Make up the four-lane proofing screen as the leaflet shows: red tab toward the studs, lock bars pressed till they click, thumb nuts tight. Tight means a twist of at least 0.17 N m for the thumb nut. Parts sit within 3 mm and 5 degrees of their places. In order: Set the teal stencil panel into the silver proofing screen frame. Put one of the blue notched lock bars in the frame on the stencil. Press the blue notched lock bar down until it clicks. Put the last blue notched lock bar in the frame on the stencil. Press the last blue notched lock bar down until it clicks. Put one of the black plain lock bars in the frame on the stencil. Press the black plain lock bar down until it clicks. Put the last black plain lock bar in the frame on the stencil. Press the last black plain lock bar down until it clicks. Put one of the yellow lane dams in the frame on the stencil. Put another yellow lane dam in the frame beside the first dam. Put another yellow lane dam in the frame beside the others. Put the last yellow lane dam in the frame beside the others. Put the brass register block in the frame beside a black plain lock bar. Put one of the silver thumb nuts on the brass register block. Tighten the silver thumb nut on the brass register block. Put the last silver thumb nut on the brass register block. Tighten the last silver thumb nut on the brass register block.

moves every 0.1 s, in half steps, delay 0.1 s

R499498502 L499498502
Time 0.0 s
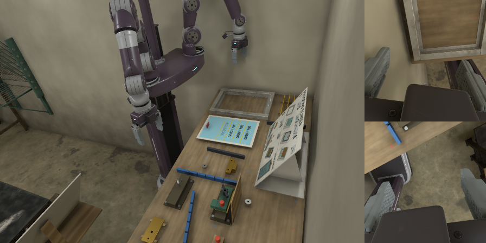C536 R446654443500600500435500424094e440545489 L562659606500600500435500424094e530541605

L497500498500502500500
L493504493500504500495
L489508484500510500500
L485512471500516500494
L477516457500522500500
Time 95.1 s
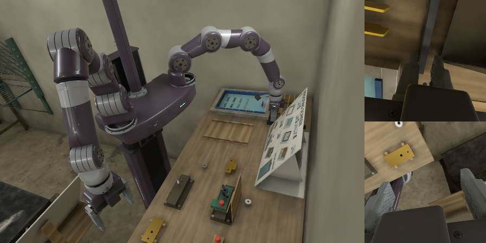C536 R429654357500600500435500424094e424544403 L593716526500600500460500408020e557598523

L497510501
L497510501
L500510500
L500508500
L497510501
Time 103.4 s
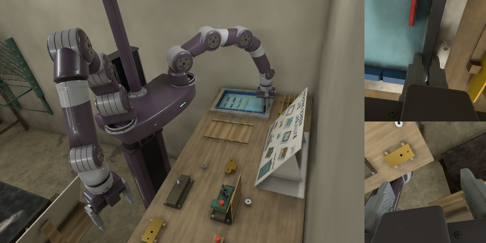C536 R429654357500600500435500424094e424544403 L589718557500600501592500460010e553603544

L499498502497500501500
L499496502497500501500
L499496502497500501500
L498498499497502501500
L498498499
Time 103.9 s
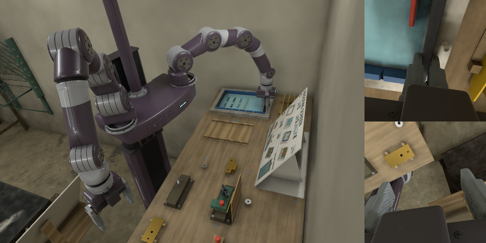C536 R429654357500600500435500424094e424544403 L589718557498600497592500460010e553604545

hold
hold
hold
L497500501500500500514
L497500501500500500506
hold
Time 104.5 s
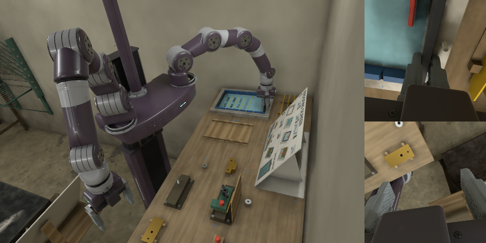C536 R429654357500600500435500424094e424544403 L589718557498600496591500460024e553604545

hold
hold
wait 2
L497494501
L497488501501500498497
L499482502
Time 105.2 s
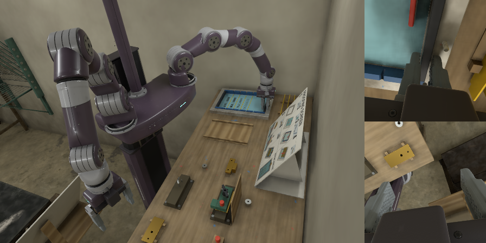C536 R429654357500600500435500424094e424544403 L589718557498600496591500459016e553604545

L500474504503500499494
L503474518504500498500
L508476531505500496500
L510486540504498498500
L515494543503498499495
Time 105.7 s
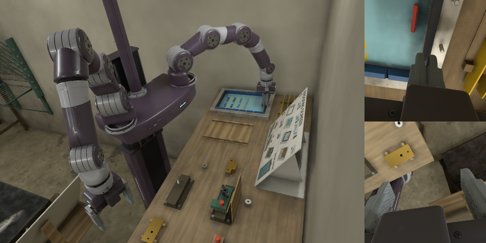C536 R429654357500600500435500424094e424544403 L591712562500600499591500460004e552599546

L515500543
L514502537
L509510527
L506518516
L503516507
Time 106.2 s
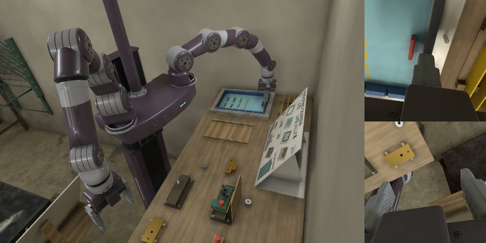C536 R429653358500600500435500424094e424544403 L595714571500600500592500460000e551605551

L501508503
hold
hold
L498498499
hold
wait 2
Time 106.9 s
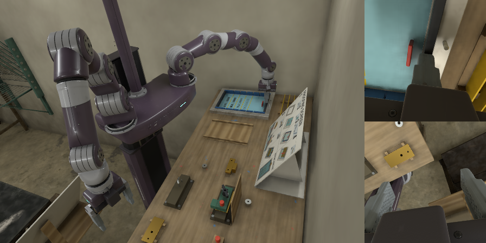C536 R429654357500600500435500424094e424544403 L595716572500600500592500460000e552609551

L497500501
L497504501
L498506499
L500504500
L497502501
L497504501
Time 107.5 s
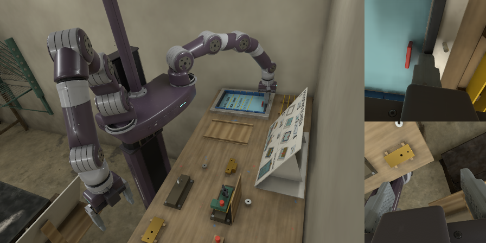C536 R429654357500600500435500424094e424544403 L595718572500600500592500460000e552610551

L497506501
L497506501
L497508501
L497510501
L497512501
L497514501
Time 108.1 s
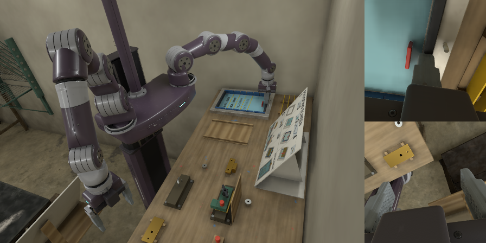C536 R429654357500600500435500424094e424544402 L595718572500600500592500460000e552611551

L497516501
L499518502
L499520502
L499522502
L499524502
L499526502
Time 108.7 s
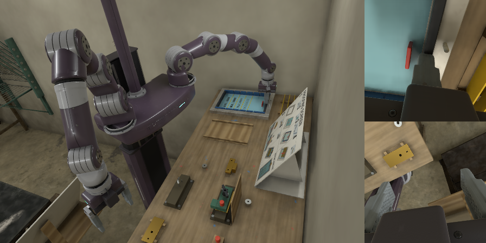C536 R429654357500600500435500424094e424544402 L595718572500600500592500460000e552612551

L501504503
hold
hold
hold
hold
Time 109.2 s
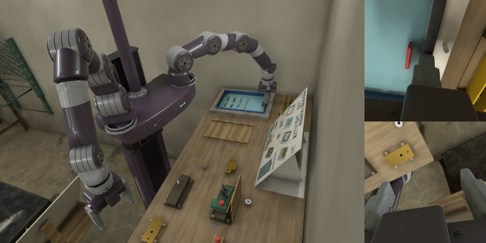C536 R429654357500600500435500424094e424544403 L595718572500600500592500460000e552611551

hold
L498496499
L498488499500502500514
L497472501500500500507
L494460498500496500497
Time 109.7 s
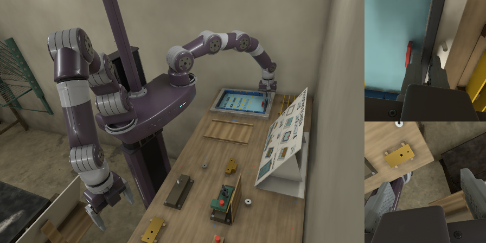C536 R430653358500600500435500424094e424544403 L595716572500600500591500460011e552610551

L492454497500484500500
L489454498500474500503
L489464498500474500500
L494476498500478500500
L496484500500486500500
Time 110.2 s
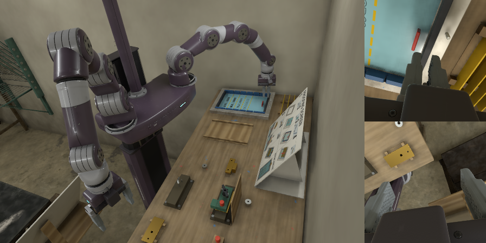C536 R429654357500600500435500424094e424544403 L594706571500600500597500477013e551598551

L496490500500492500500
hold
hold
hold
B500504495
B499515482
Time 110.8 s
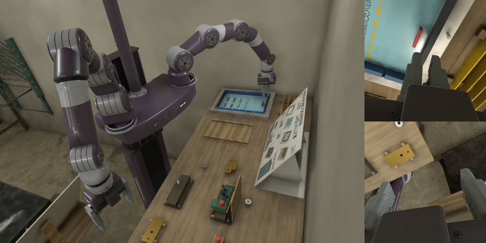C536 R429654357500600500435500424094e424544403 L593704571500600500598500482013e550596551

B499530466
B499543452
B499549445
B499548445
B499541452
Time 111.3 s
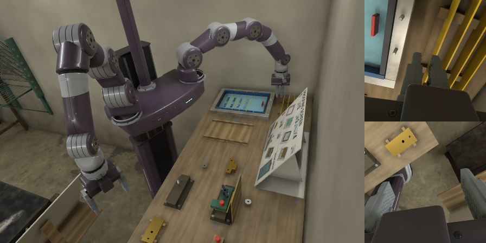C536 R422653373500600500425500434094e423544419 L614704562500600500595500469013e569597548

L494492494500500500500 B499529466
B499514484
L490492494
hold
hold
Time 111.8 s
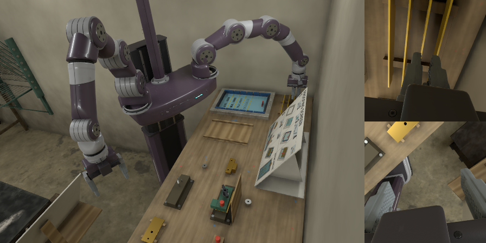C536 R418654385500600500419500442094e424544430 L629704554500600500591500459013e582595544

hold
hold
hold
hold
hold
